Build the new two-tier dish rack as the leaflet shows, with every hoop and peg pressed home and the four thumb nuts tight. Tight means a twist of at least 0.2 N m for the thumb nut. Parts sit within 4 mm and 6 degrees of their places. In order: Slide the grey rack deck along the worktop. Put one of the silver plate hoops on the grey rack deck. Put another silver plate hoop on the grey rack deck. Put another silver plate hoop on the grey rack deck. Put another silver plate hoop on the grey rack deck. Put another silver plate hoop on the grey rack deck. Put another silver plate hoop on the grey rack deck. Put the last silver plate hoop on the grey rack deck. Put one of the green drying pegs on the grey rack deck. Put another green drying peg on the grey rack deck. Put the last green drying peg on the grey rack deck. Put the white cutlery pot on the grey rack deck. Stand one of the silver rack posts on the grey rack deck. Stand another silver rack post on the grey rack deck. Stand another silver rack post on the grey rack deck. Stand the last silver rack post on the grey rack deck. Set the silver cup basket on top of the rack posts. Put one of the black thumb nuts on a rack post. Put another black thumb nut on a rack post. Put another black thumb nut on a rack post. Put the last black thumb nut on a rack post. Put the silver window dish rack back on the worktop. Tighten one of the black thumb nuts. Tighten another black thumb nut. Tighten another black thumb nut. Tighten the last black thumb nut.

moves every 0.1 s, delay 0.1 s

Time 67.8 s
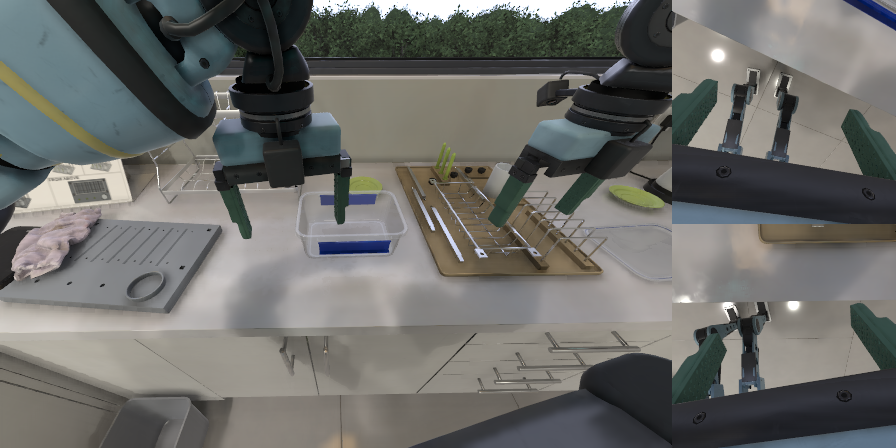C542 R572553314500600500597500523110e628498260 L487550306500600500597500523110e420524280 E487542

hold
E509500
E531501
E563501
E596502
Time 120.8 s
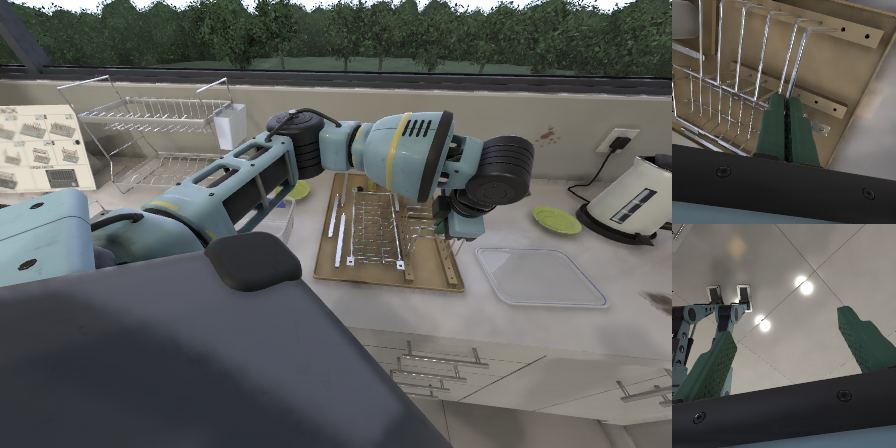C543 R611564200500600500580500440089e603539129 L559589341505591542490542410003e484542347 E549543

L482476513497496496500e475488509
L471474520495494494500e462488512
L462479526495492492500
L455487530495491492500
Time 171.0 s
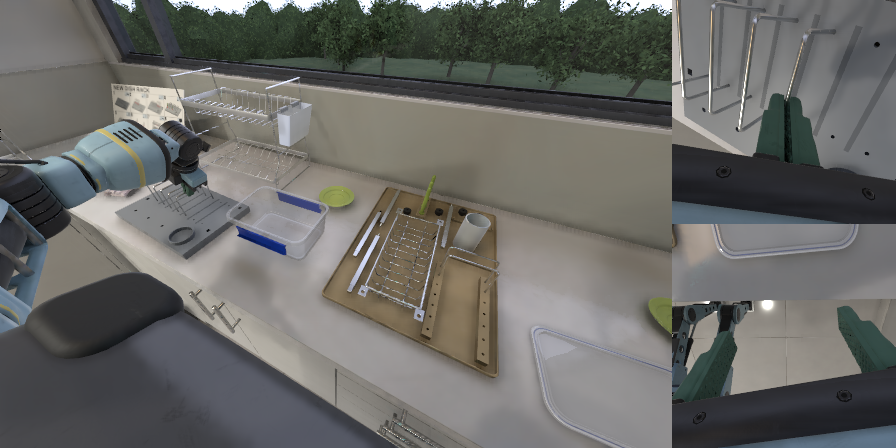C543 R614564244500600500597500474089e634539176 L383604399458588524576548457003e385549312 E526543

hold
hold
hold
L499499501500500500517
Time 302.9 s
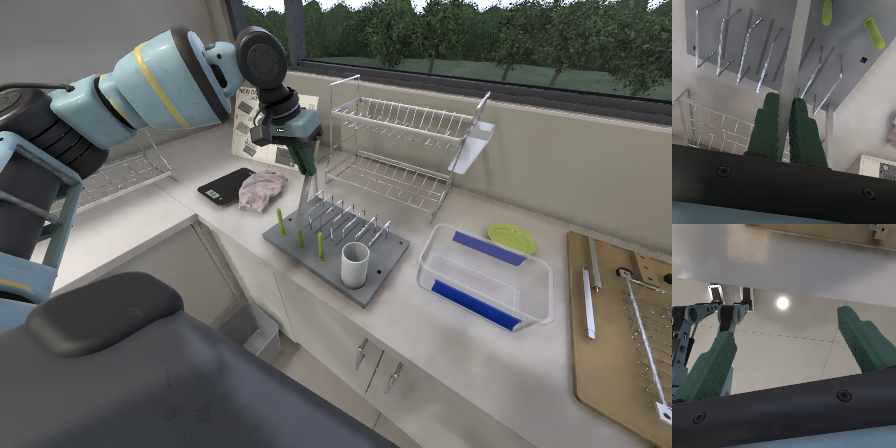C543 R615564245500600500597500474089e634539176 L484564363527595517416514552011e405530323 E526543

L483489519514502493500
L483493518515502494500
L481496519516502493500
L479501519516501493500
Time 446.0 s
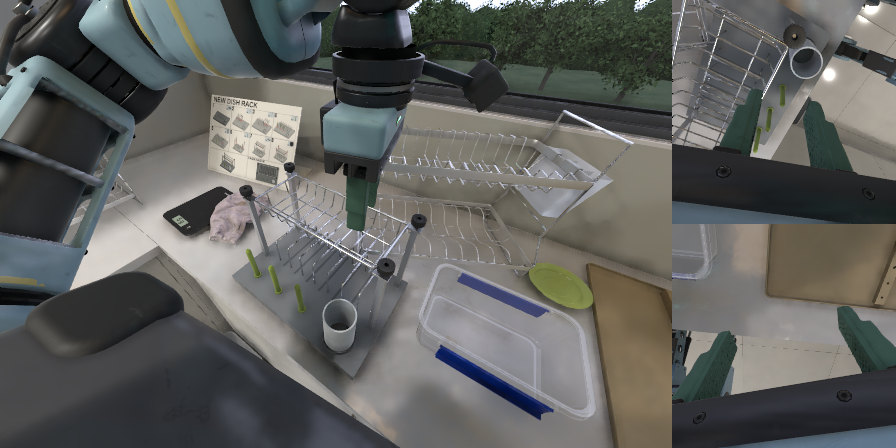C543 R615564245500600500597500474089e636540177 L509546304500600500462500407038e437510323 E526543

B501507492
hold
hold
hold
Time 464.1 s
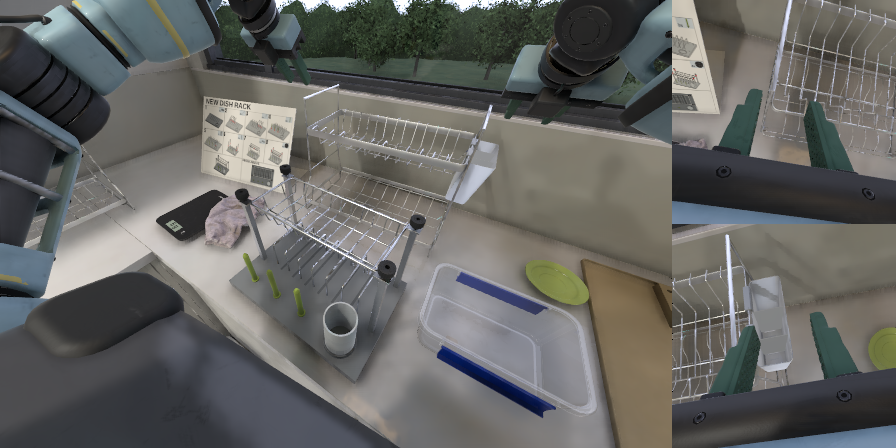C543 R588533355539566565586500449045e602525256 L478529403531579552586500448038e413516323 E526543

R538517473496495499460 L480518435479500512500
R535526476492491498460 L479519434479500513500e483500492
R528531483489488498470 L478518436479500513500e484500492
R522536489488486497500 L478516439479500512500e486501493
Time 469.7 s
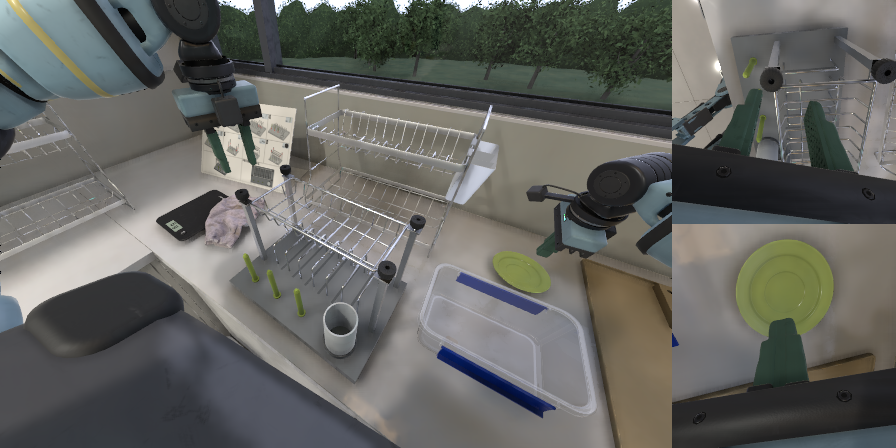C543 R616596331511598517542480588000e617547244 L455554347500600500573500568038e390521311 E526543

R484457472497480497500e511479483 L495509495500453500500
R481459473497479497500e509480483 L498505497500471500500
R476461474497477497538 L499501500
R465466477496472497500
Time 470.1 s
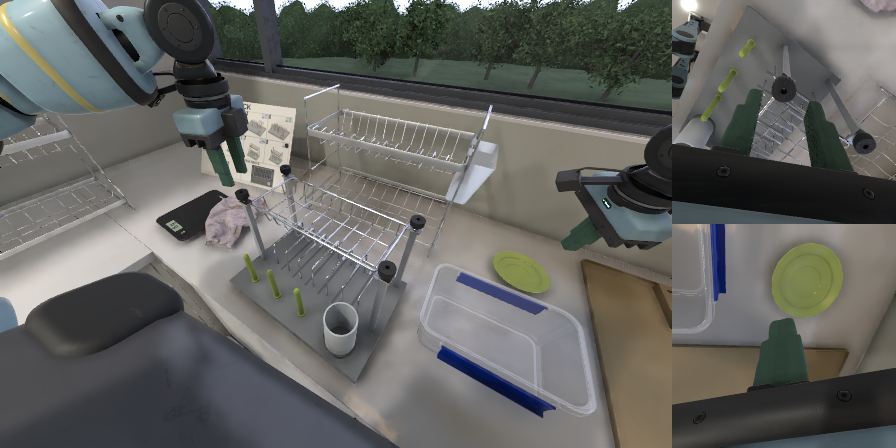C543 R608577319511598518512481598000e623537236 L452558345500600500518500598038e387523309 E526543

R454472481495467497500
R447483486494463497500
R443490489494460497500
R438495490494458497500e484491520
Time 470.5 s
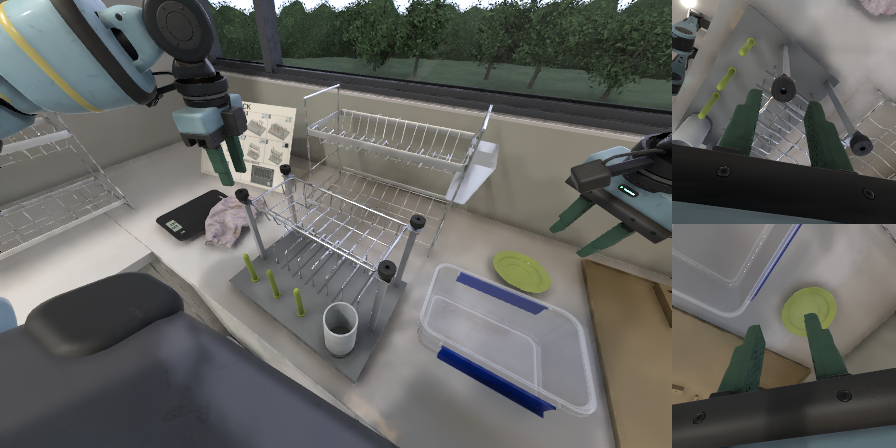C543 R589565310508598516463488592038e622531236 L452558345500600500517500599038e387523309 E526543

R436496489494457498500
R435497489494456498500
R435496490495455498500e472489527
R435494491495455499500e467482526
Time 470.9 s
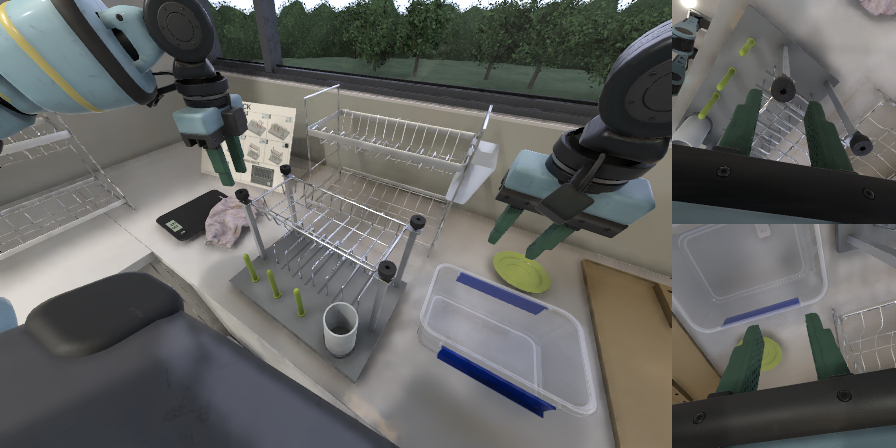C543 R562563305503599510413498550038e613528247 L452558345500600500517500599038e387523309 E526543

R436493491495456499500e463486527
R438495492495457499500e461496528
R442497493495458500500e460499526
R453497493496462500500
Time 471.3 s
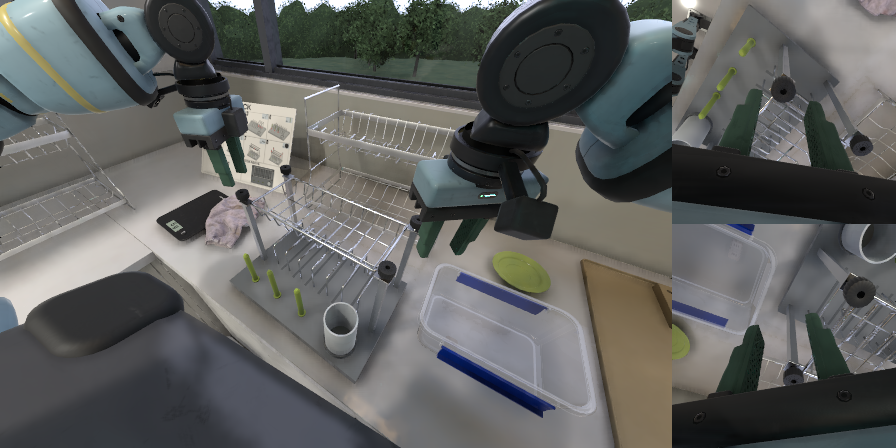C543 R533560301501600504401502484038e597523259 L452558345500600500517500598038e387523309 E526543

R467496494498469500500
R484497497499482501500
R496500499
hold
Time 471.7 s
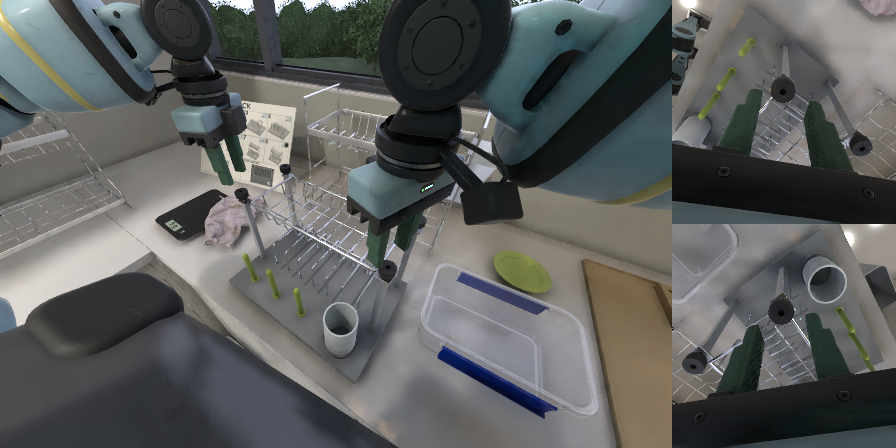C543 R518558298500600500419500442038e585522266 L452557345500600500517500598038e387522309 E526543

hold
hold
hold
hold
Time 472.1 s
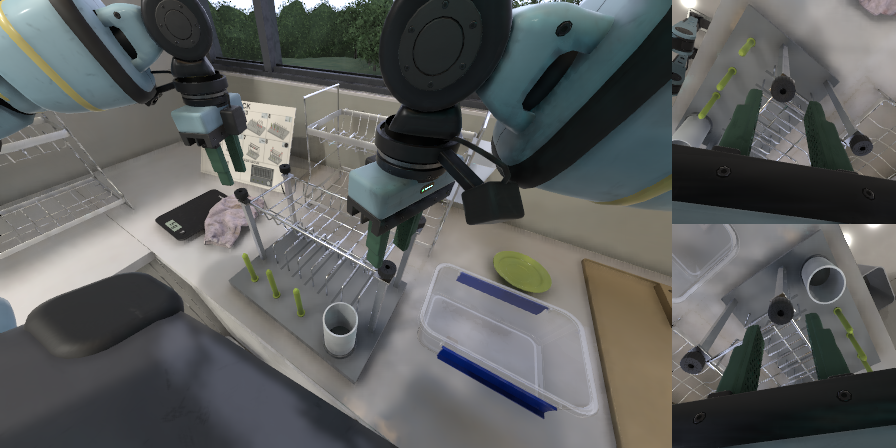C543 R518559298500600500419500442038e585523265 L452557345500600500517500598038e387522309 E526543

R501503500500495500500 L500504500500495500500
R502505500500490500500 L500508499500490500500
R502507500500486500500 L500511499499486500500
R501508500501484500500 L501512500500484500500
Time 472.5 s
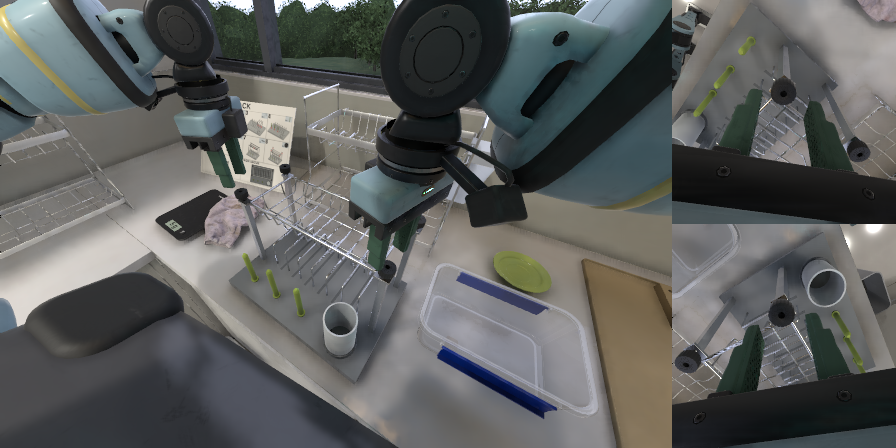C543 R518560298500600500423500436038e585524266 L452559345500600500510500600038e386523309 E526543

R501509500500485500500 L501512501500485500500
R502510499500488500500 L501511500500488500500
R502512499500492500500e504504499 L500513500500493500500e498501499
R501513499 L500514499
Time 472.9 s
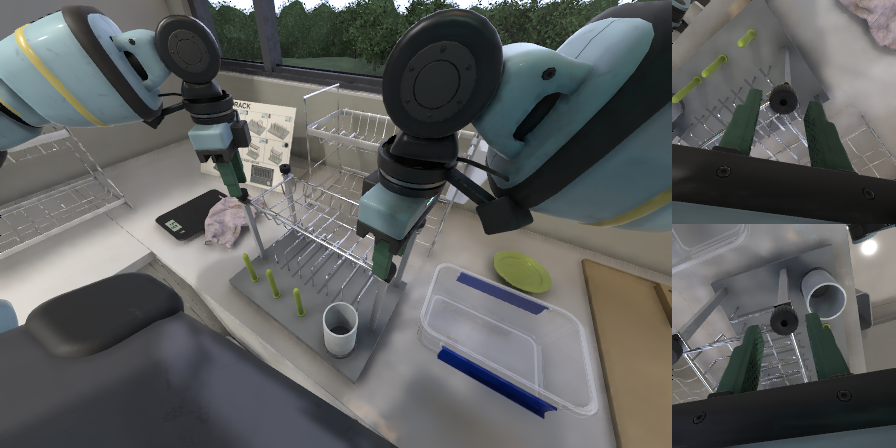C543 R519564298500600500439500421038e587528266 L452564345500600500488500599038e386525309 E526543

R500509500 L500509499
hold
hold
R500500500500500500462 L500499500500500500462
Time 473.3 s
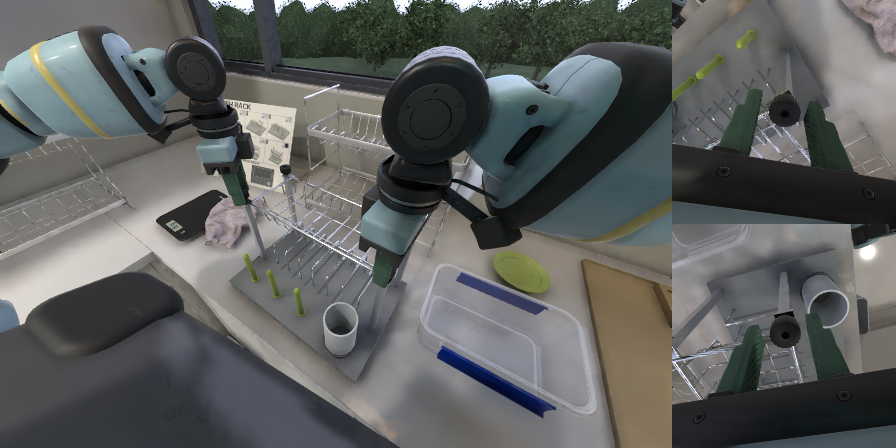C543 R519568298500600500442500419038e588530266 L452569345500600499486500599038e385526309 E526543

hold
R500500500
hold
hold
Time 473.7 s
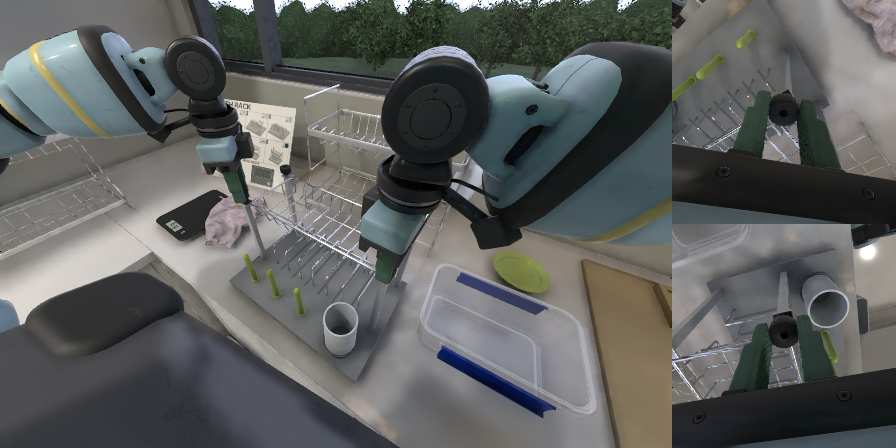C543 R519568298500600500442500419023e588530266 L452569345500600499486501599025e385526309 E526543

hold
hold
R500500500500504500500 L500500500500504500500
R500500500500524500500e500491498 L500501500500523499500
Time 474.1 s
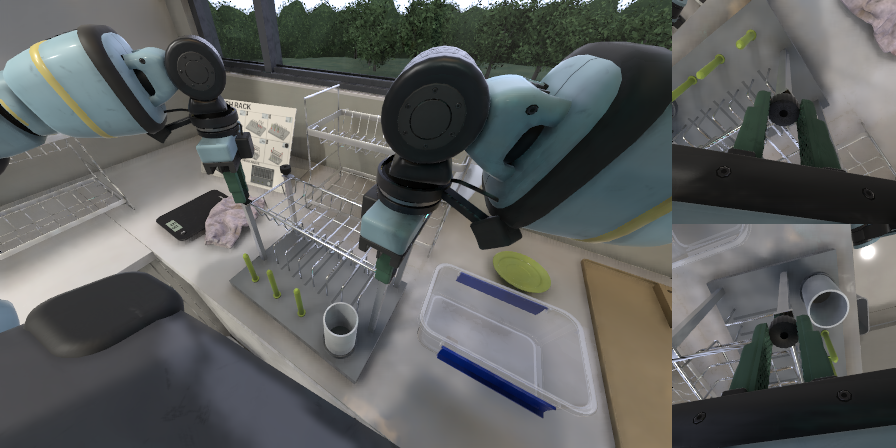C543 R519568298500600500442500419023e587530266 L452569345500600499486501599025e385526309 E526543

R500501500500545500500e502480494 L500501500500544499500
R500501500500554500500 L500502500500554500500
R500501500500555500500e500486496 L501502500500556500500
R500501501500555500500 L501502501500555499500e500501500
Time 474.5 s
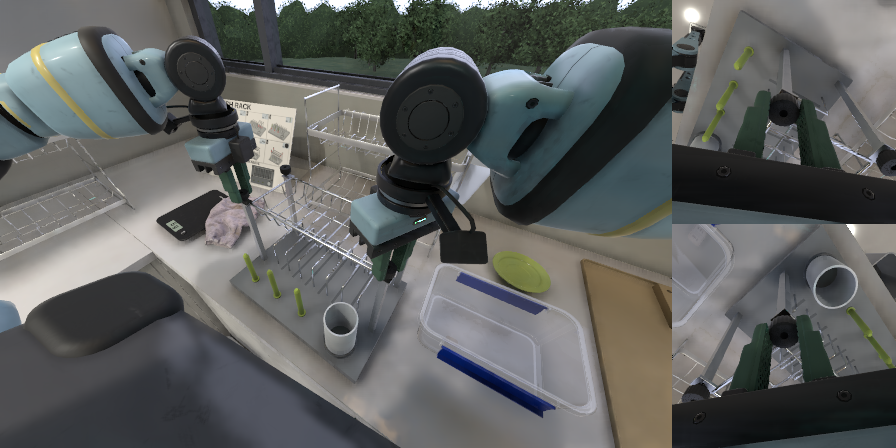C543 R519568298500600500407500463023e588524265 L452569345500600500541500591025e385527310 E526543

R500500501500555500500 L500502501499555499500
R500500501500556500500 L500502500500556500500
R501500501501556500500e498487496 L500502500500556500500
R500500500501554500500 L500502500499554499500
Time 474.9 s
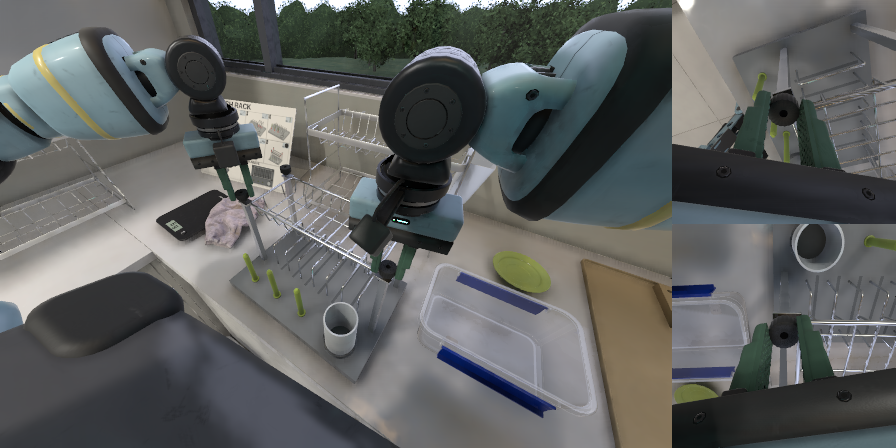C543 R519568298500600500411500546023e587519263 L453569345500600500596500529025e385528310 E526543

R500500500500552500500 L500502500499552499500e500501500
R500500501500552500500 L500502500500552500500
R500500501500554500500 L500502500500554500500
R500500500500555500500 L500502500500555500500e499502500
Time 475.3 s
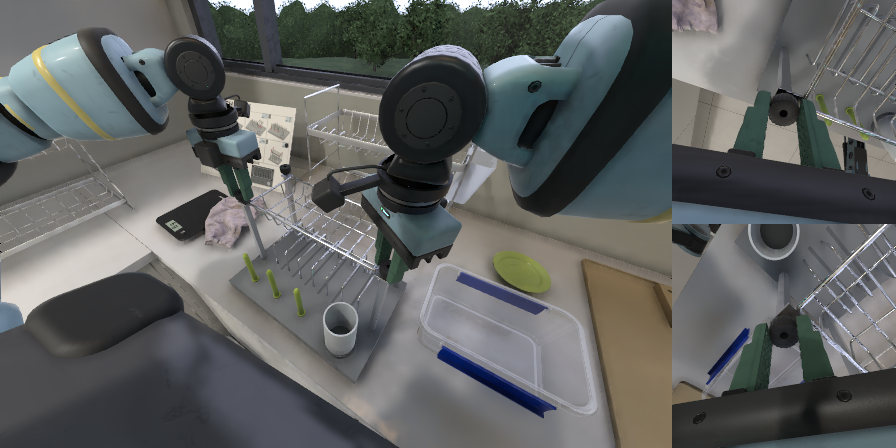C543 R519568299500600500473500596023e587513261 L453568345500600500587500450025e385528310 E526543

R500500500500555500500 L500502501500556500500
R500500500500556500500e496485494 L500502501499556500500
R500500501500556500500 L500502500499556500500
R500500500500555500500e494483493 L499502500500556499500e499501499
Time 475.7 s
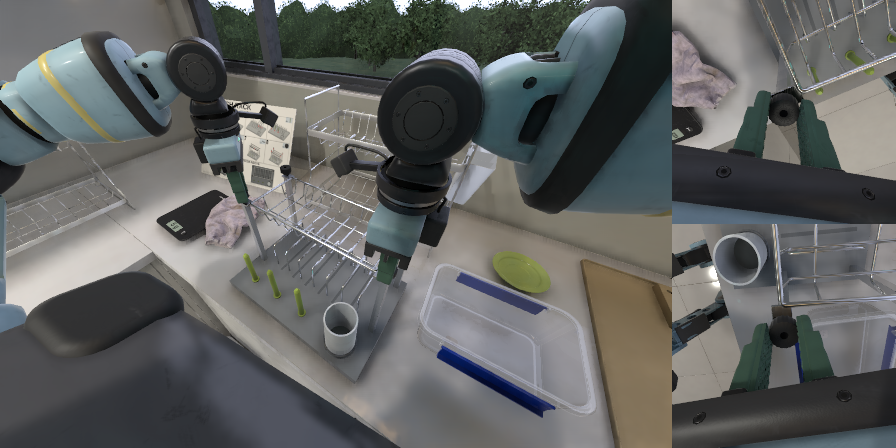C543 R519568299500600500554500584023e585508259 L453569345500600500520500402025e386530311 E526543

R500500500501555500500 L499502500500555499500
R500500500501556500500e492482492 L500502500500555500500
R500500500500556500500 L500502500500556500500
R500500500500556500500e490482491 L500502500500556500500
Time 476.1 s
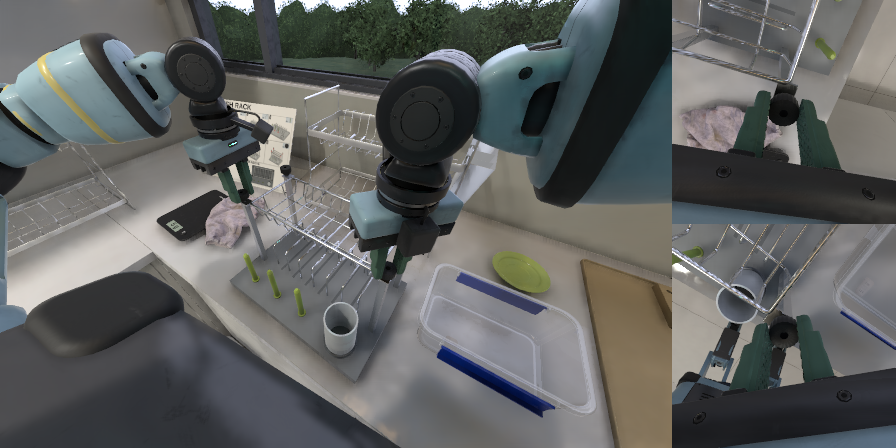C543 R519568299500600500600500504023e582499256 L453569345500600500431500427025e385531311 E526543

R500500500500556500500 L500502500500557500500
R500500500500557500500e486481490 L500502500500558500500e500500500
R500500500500557500500 L500502500500557500500
R500501500500556500500e484482490 L500502500500556500500
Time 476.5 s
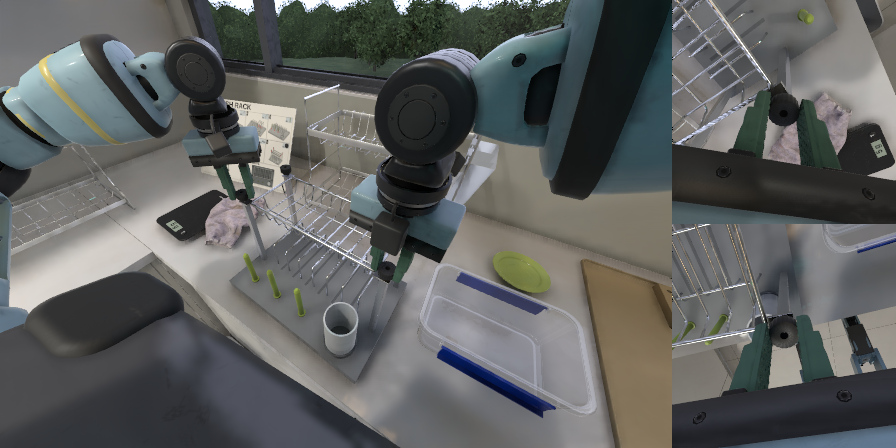C543 R519568298500600500575500434023e577493252 L453569345500600500400500495025e385531311 E526543

R500500500500544500500e489489493 L499502501500544500500
R500500501500526500515e499499499 L499502501500526500514
R501500501500512500510 L500502500500512500508
hold
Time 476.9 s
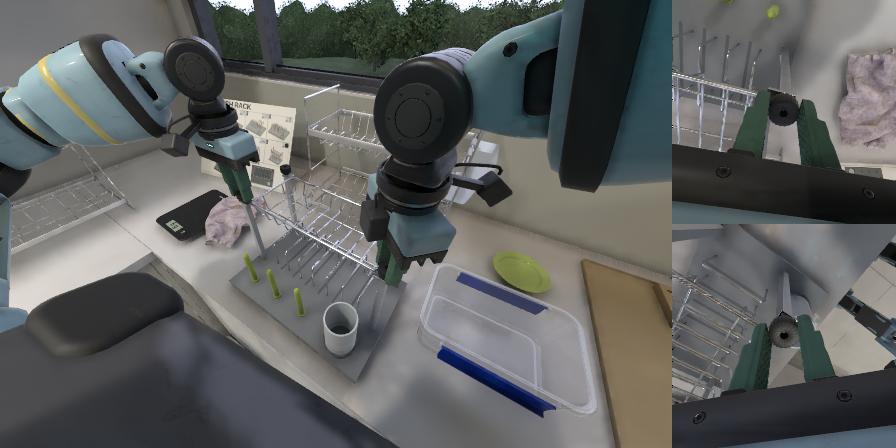C543 R519568298500600500520500402031e574488250 L452569345500600500417501556032e385532311 E526543

R499500499500484500500e515518511 L500500500500484500500
R499500499500460500500e526534519 L500499499500460501500
R501500501500448500500 L501499500499447501500
R501500501500445499500 L501499500500445500500e500496499
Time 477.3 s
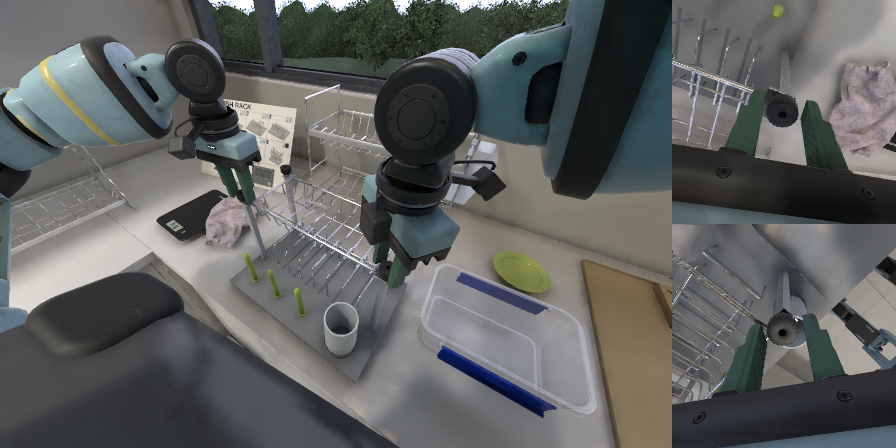C543 R519568298500600500544500410033e580496253 L452569345500600500406500534033e386532311 E526543

R499500500500444499500 L499500500500444500500
R499500500500442500500 L499500500500442500500
R501501500500442500500e508518507 L500501500500442500500e500498499
R501500500500444500500 L501500500500444500500
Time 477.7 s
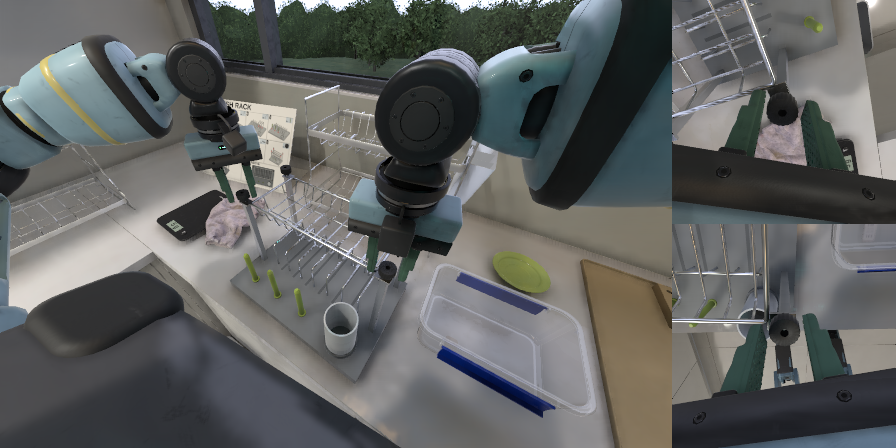C543 R519568299500600500597500475033e585505258 L453569345500600500413500450033e386531311 E526543

R500500500500444500500e503514506 L500499500500444500500
R499500500500444499500 L499500500499444500500
R499500500500445499500 L500500500499445500500e500496499
R500500500500445500500 L500500500500445501500
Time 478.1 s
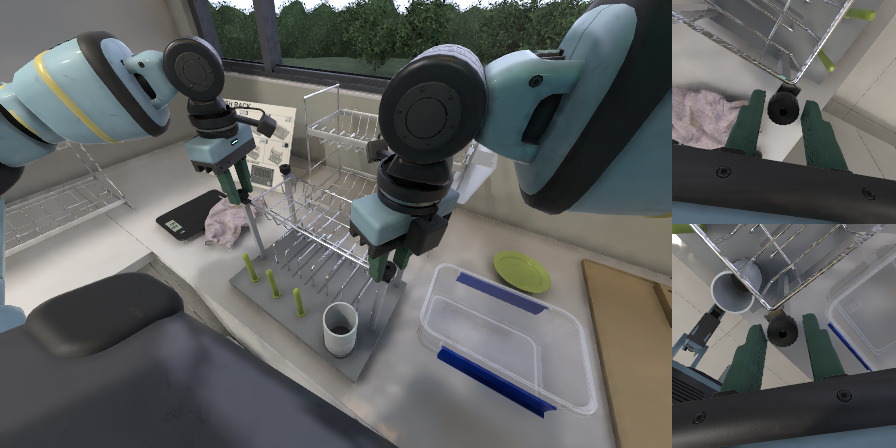C543 R519568298500600501582499558033e586511260 L452569345500600500482500402033e385530310 E526543

R501501500500445500500e502511504 L500500500500445501500
R500501500500447499500e501506502 L500501500500447500500
R499500500500448499500e500505502 L500500500500448500500
R499500499499447500500 L499500500500447500500
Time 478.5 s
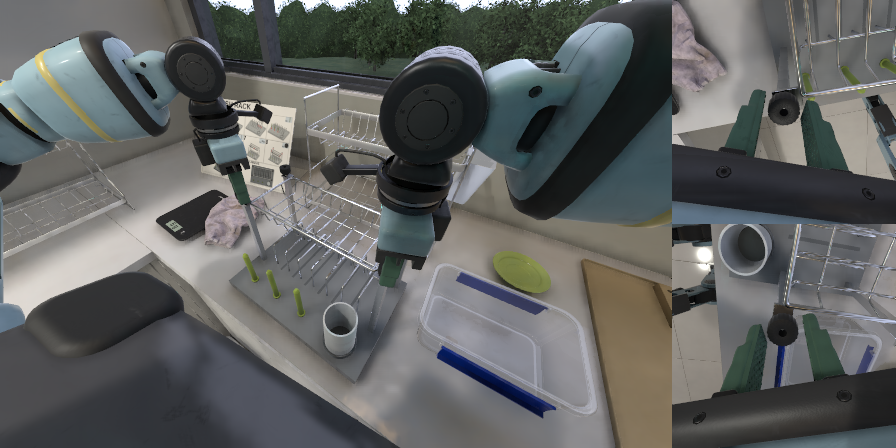C543 R519568299500600501502499600033e587517263 L453569345500600500568500427033e385529310 E526543

R500500500499446500500e501511504 L500500500500446500500
R500500501500445500500 L501500500500444500500
R500500500501444500500 L501500500500444500500e500496499
R500501500500444500500 L500500500500445500500
